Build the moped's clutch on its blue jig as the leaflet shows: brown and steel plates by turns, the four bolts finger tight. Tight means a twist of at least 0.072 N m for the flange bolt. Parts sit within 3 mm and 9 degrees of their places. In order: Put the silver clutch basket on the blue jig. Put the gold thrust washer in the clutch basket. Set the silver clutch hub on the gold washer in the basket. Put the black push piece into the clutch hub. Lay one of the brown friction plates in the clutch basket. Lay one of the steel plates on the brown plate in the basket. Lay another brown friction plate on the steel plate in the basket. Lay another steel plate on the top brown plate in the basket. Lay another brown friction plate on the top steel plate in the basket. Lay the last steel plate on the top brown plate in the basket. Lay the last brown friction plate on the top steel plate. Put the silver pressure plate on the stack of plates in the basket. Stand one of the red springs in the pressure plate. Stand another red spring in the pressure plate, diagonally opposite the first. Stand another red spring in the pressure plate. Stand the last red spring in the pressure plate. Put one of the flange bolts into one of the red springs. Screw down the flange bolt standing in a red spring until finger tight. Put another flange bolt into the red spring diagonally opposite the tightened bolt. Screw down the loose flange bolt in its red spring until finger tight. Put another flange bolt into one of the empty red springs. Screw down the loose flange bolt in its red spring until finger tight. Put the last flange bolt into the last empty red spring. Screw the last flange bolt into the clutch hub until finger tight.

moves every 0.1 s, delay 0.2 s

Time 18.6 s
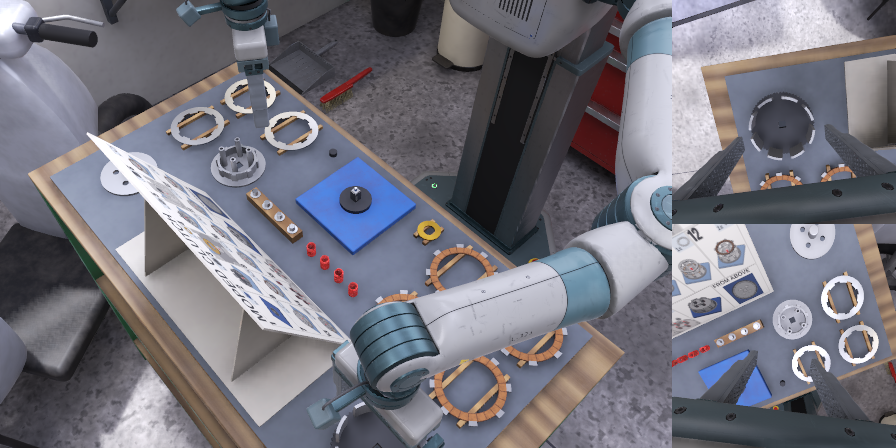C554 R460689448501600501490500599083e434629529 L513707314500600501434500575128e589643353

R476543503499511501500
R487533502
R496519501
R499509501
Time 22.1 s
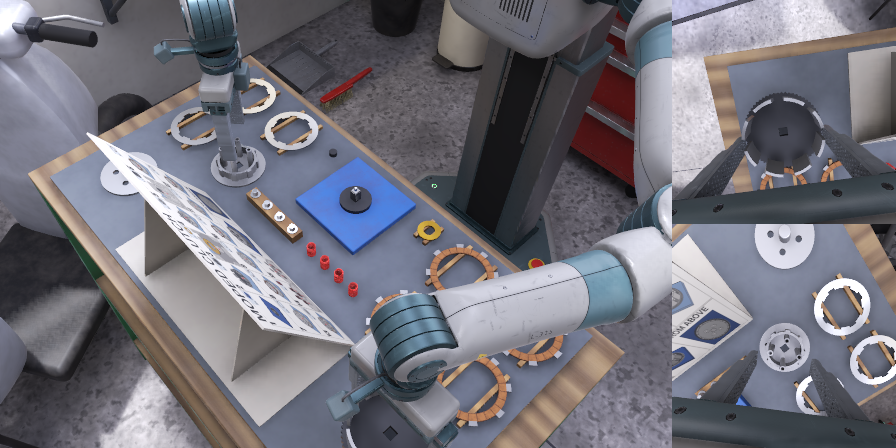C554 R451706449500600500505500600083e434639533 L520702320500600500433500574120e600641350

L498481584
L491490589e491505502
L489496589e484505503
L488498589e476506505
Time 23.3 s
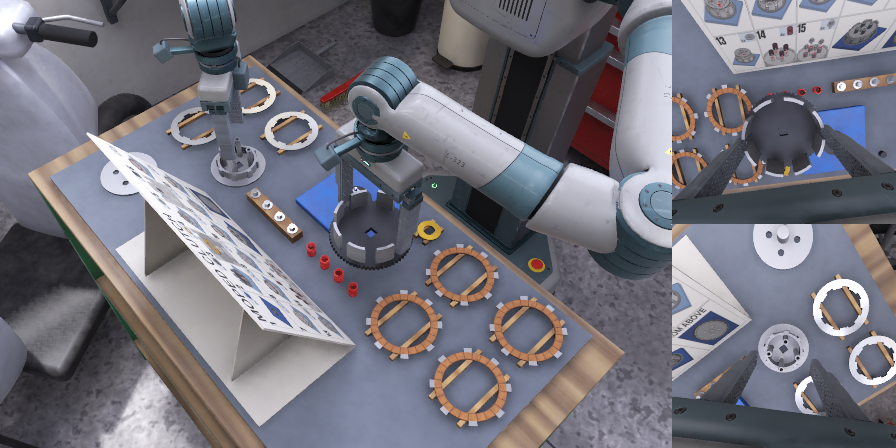C554 R450707449500600500505500600083e434639533 L511697400500600500433500574120e583642355

L491504563e457509523
L494511546500500500500e469511518
L497514526e482511512
L500512513e492509506
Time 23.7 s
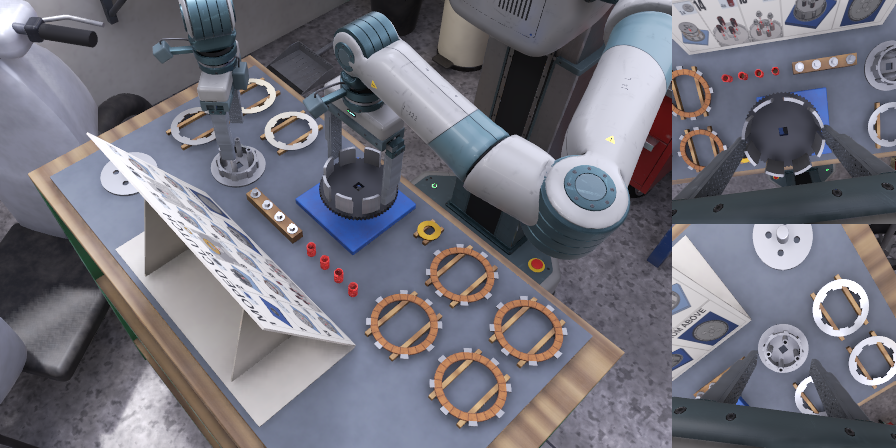C554 R450707450500600500505500600083e434639533 L508699421500600500433500574120e567644363

L500509505e498507502
L501507502e500506501
L501504501e501504500
Le501503500
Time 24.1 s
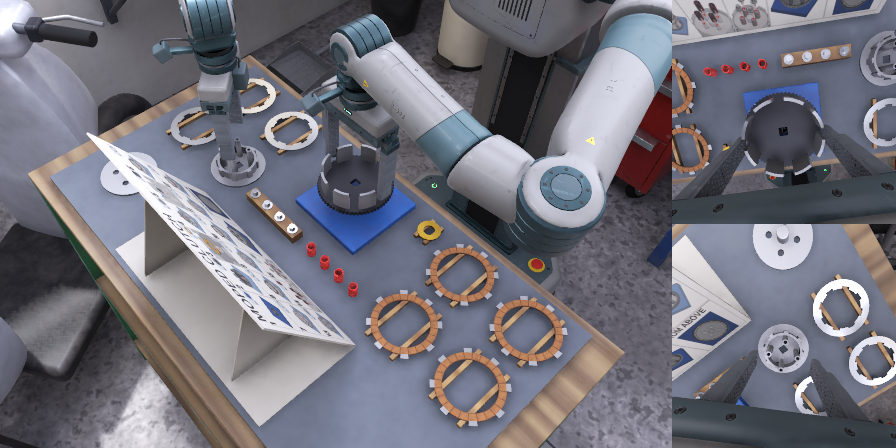C554 R450707449500600500505500600083e434639533 L507704424500600500433500574120e565647364

hold
hold
hold
hold
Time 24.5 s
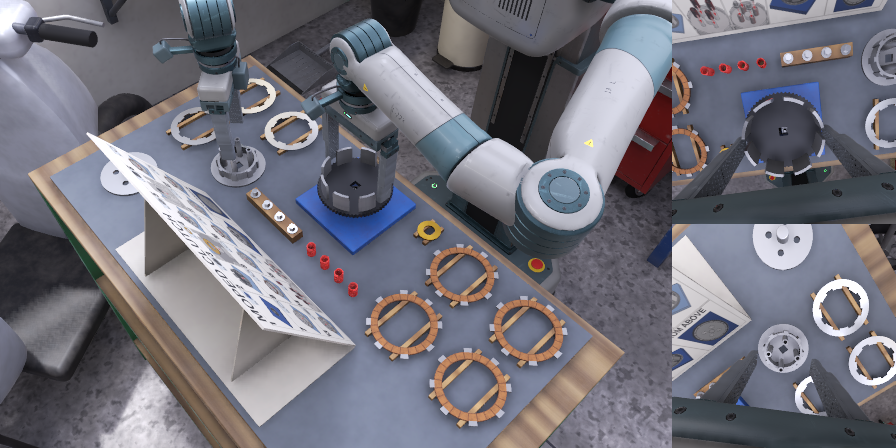C554 R450707450500600500505500600083e434639533 L507705425500600500433500574120e566648364

hold
hold
L502496500
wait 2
L502497501
L502497504
L503497505
L502497505
L502498503
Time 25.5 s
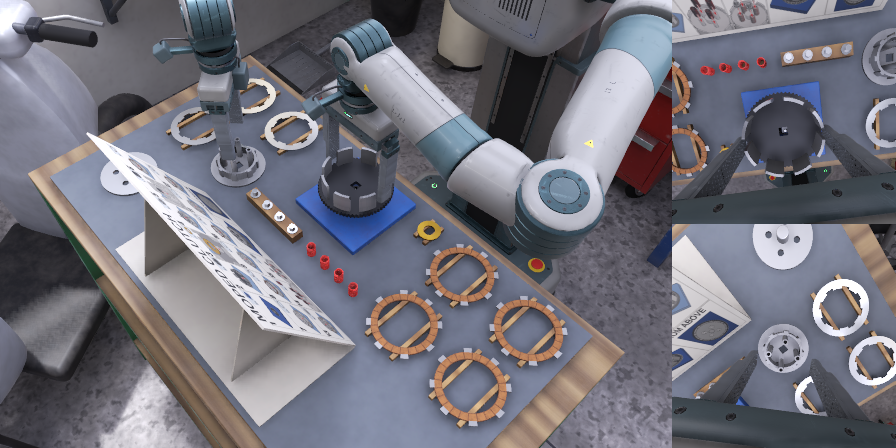C554 R450707450500600500505500600083e434639533 L507705425500600500433500574120e565649365

L501501501
L501503501
L501504500
L501504500
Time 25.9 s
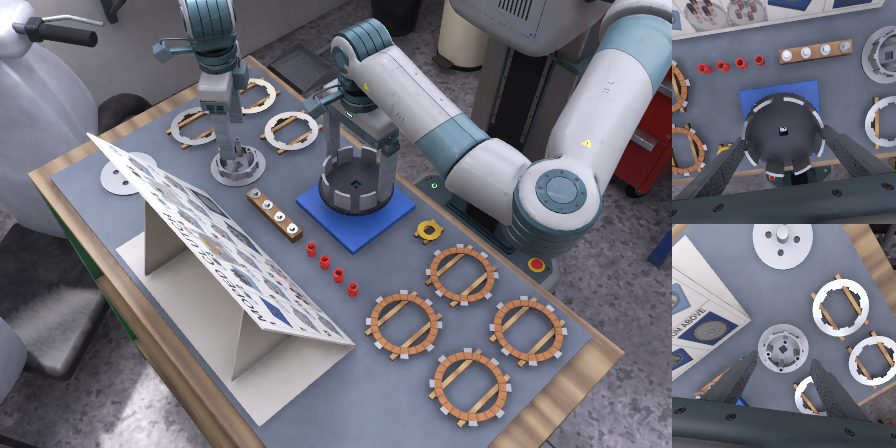C554 R450707450500600500505500600083e434639533 L507706426500600500433500574120e565649365

L502504500
L502504500
L502504501
L501504501
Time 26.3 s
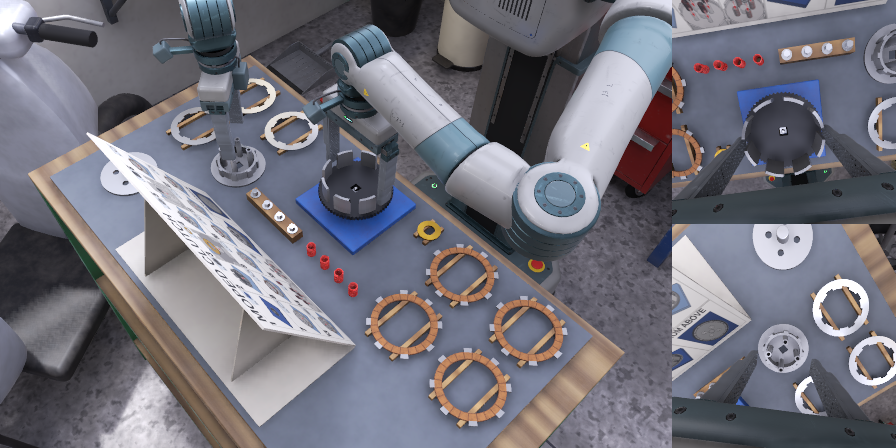C554 R450707450500600500505500600083e434639533 L507709426500600500433500574120e566651365

L501504501
L501504501
L502503501
L502503500
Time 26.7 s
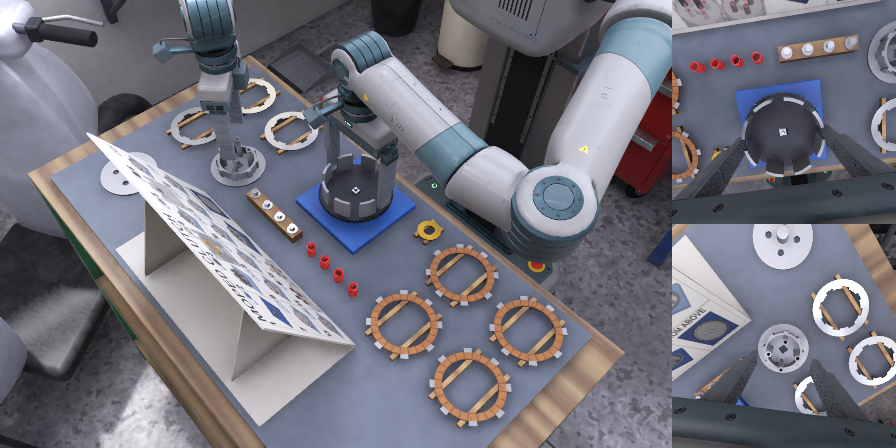C554 R450707450500600500505500600083e434639533 L507711426500600500433500574120e566653365

L502503500
L502504500
hold
L501500500
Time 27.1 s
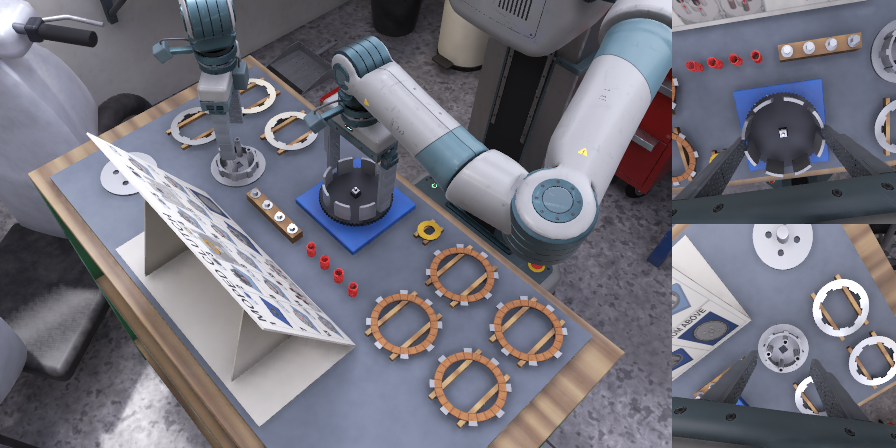C554 R450707450500600500505500600083e434639533 L508713426500600500433500574120e566654365

hold
hold
L501497500500500500500
hold
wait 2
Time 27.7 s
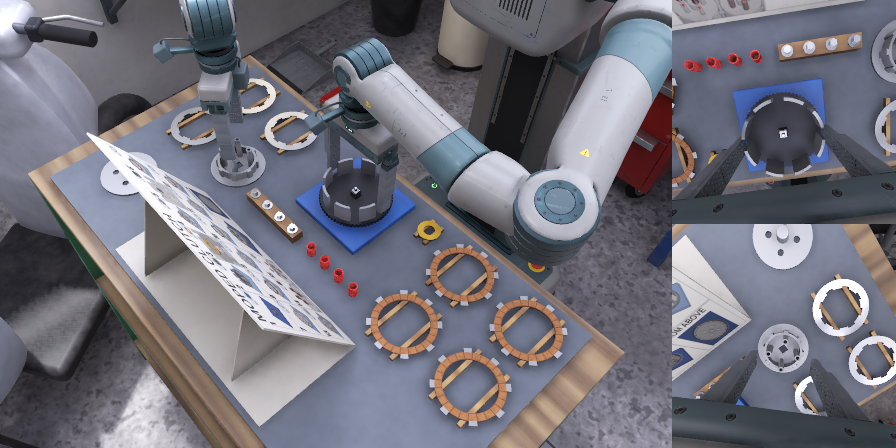C554 R450707450500600500505500600083e434639533 L508713426499600501433499574120e567654365

L501496500
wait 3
L501499501500500500515
hold
L502499501
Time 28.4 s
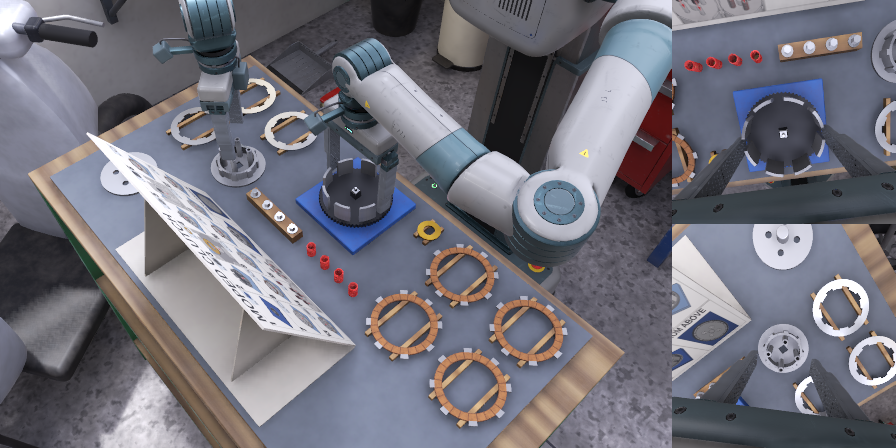C554 R450707450500600500505500600083e434639533 L507713426499600501433499574128e567654365

L502494501
L503484501
L507470498
L515460494e506468490
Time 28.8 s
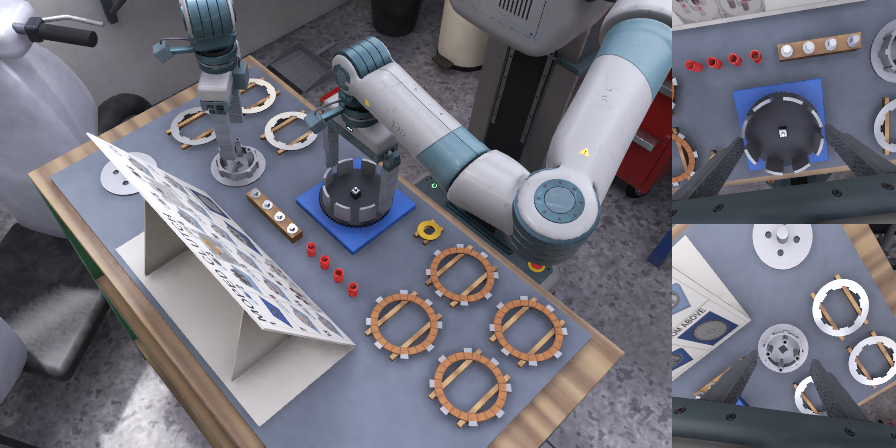C554 R450707450500600500505500600083e434639533 L508711426500600501433499574128e566653365

L533468484e526464479
L551485475500500500460e547475472
L565503467500500499460
L568513465500500499460
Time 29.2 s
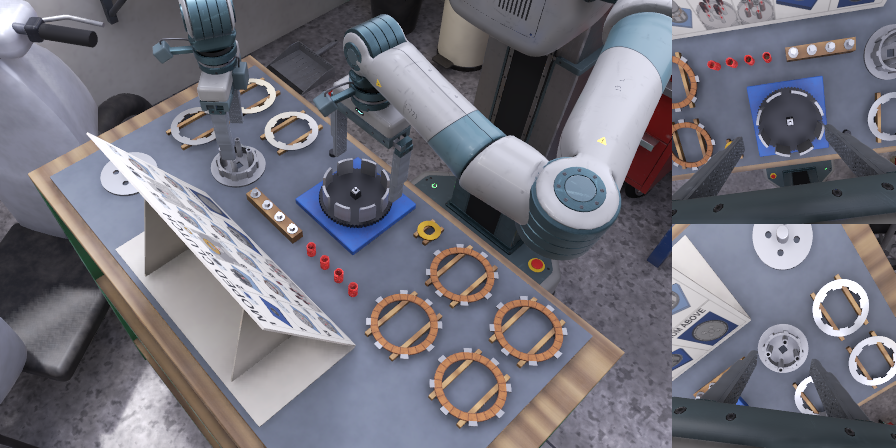C554 R450707450500600500505500600083e434639533 L515702422499600500433499574107e573643359

L561519468500500499469
L550522475
L533523484
L519522491
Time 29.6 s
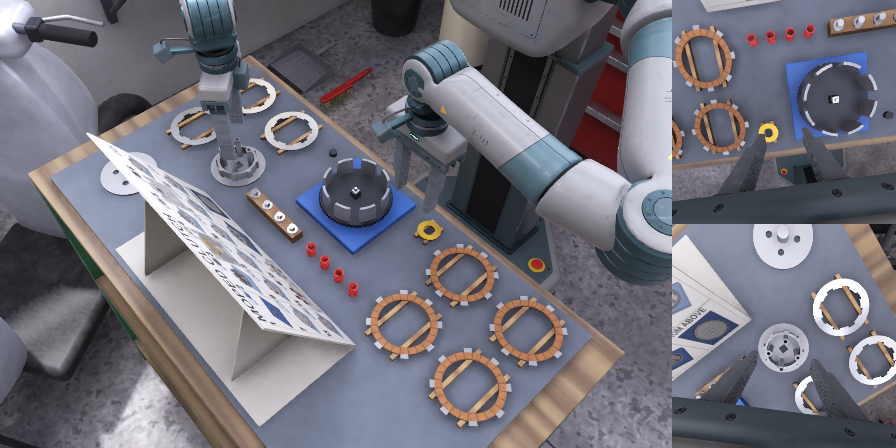C554 R450706449500600500505500600083e434639533 L535707411499600500433499574057e595646352

L509516496
hold
hold
hold
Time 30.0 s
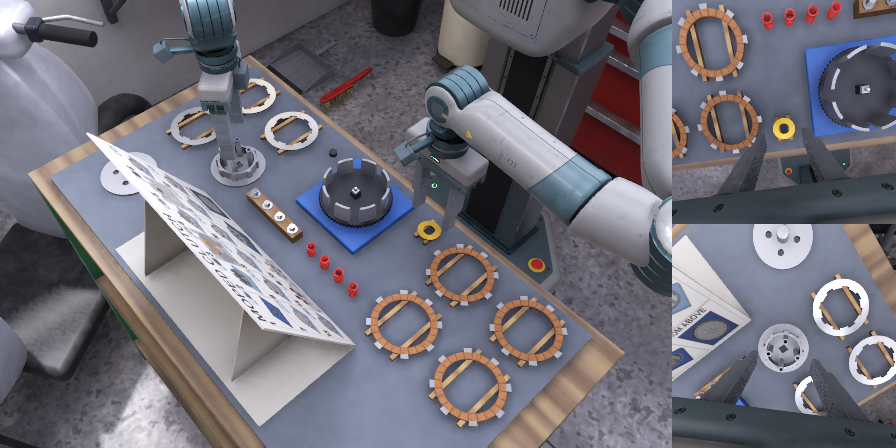C554 R450707449500600500505500600083e434639533 L540713409500600500433500574057e602649351

hold
L500507500
L499515500
L499522500
L499523500
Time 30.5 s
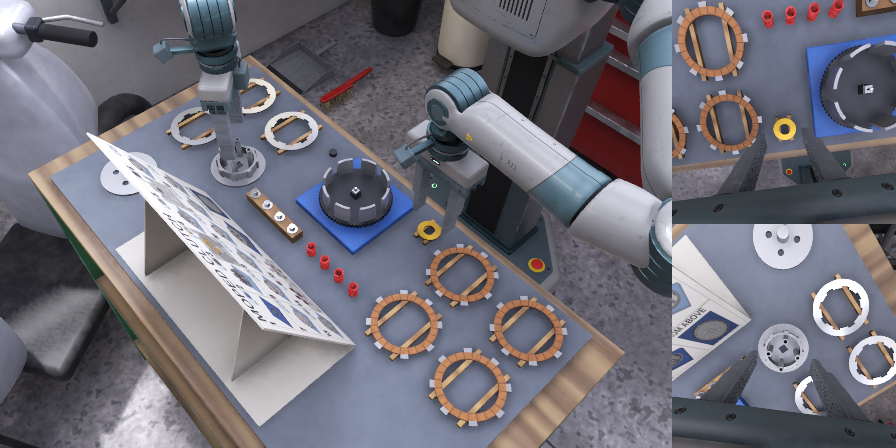C554 R450706450500600500505500600083e434639533 L540715409500600500433500574057e602650351

L500520500
L500517500
hold
L500505501500500500482
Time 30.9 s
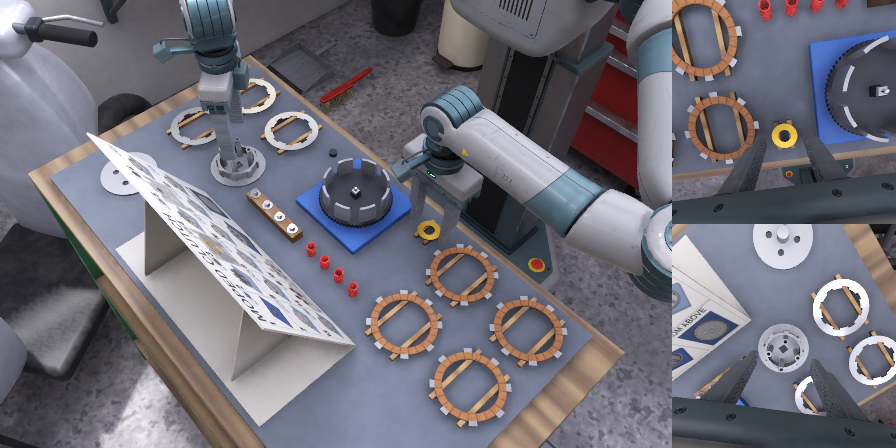C554 R450706449500600500505500600083e434639533 L540722409500600500433500574057e602655352

L501501501
hold
hold
L501498501500500500497
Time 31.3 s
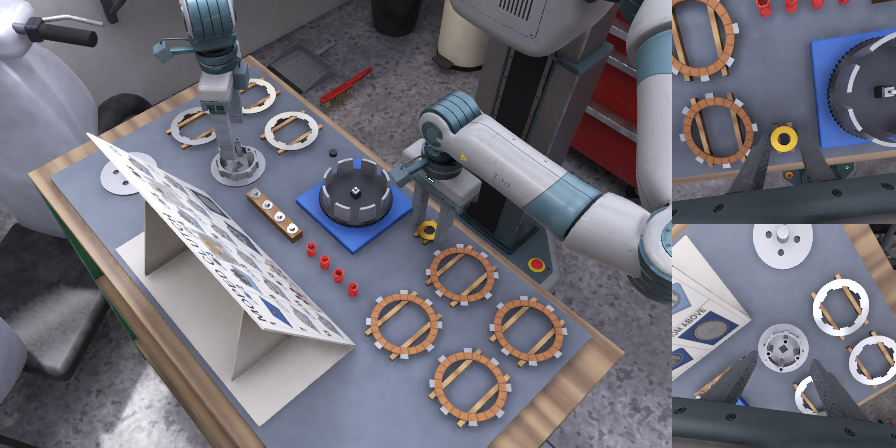C554 R450706449500600500505500600083e434639533 L539723409500600500433500574041e603656352

L501488501
L501475501
L500457501e496473494
L495446503e488465495
L477449512
L456460524500500500500
